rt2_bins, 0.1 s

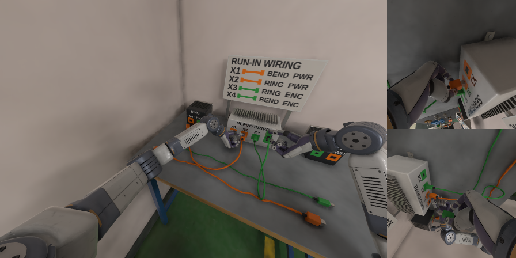R 595 -157 177, 64 76 -11, -9 -6 -99, 5, tips 17 32 124, 16 59 126, 6 45 63, -10 43 56, -22 42 51. L 719 -75 52, 41 -91 -6, 3 -5 100, 7, tips 15 -32 124, 15 -64 125, 7 -45 63, -10 -43 56, -22 -42 51. Base. Head 16 36. Camera 134 24 497, 78 22 -59, 28 -96 0

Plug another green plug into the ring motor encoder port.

0 128 128 128 128 128 128 255 128 128 128 128 128 128 128 128 128 128 128 128 128 128 128 130 128 128 128 128 128 255 128 128 128 128 128 128 128 128 128 128 128 128 128 128 128 128 128 128 128 128
